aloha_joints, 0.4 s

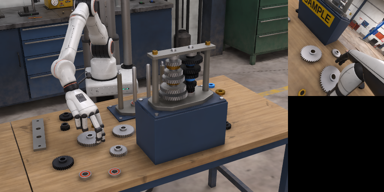R joints 19 32 91 33 48 -94, 715 -102 842, 0 0 -100, 85 53 0, 133, tips 21 -11 176, 34 144 178, 9 143 178, -14 57 94, -30 55 85. Torso joints 425. Base. Camera 2159 -73 1676, -90 13 -43, 16 99 -2
[0.332, 0.555, 1.595, 0.570, 0.835, -1.642, 0.98, 0.021, -0.011, 0.176, 0.034, 0.144, 0.178, 0.009, 0.143, 0.178, -0.014, 0.057, 0.094, -0.030, 0.055, 0.085, 0.425, 0.000, 0.000, 0.000]

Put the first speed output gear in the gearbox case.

[0.336, 0.567, 1.603, 0.604, 0.820, -1.673, 0.97, 0.021, -0.010, 0.177, 0.034, 0.144, 0.178, 0.009, 0.143, 0.178, -0.014, 0.057, 0.094, -0.030, 0.056, 0.084, 0.425, 0.000, 0.000, 0.000]
